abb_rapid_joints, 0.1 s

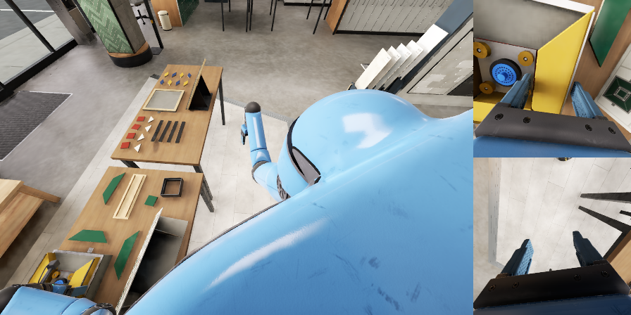R joints 35 24 82 0 -107 -19, 486 -501 209, -1 0 -100, 28 96 0, 74. L joints 40 22 66 0 -88 94, 452 529 98, 0 0 -100, -72 -69 0, 74. Torso joints 845. Base. Camera 83 -46 942, 41 -36 -84, -66 -75 0
T_ROB_R: MoveAbsJ [35.1,24.3,82.3,0.0,-106.9,-19.2], vmax, fine, tool0;
T_ROB_R: g_MoveTo 73.9;
T_ROB_L: MoveAbsJ [40.2,21.8,66.1,0.2,-87.7,93.8], vmax, fine, tool0;
T_ROB_L: g_MoveTo 73.8;
Set_torso [844.9];
Set_base [0.0,0.0,0.0];

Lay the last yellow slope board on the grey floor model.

T_ROB_L: MoveAbsJ [40.5,21.1,72.1,0.2,-92.9,93.6], vmax, fine, tool0;
Set_base [0.1,0.2,0.0];
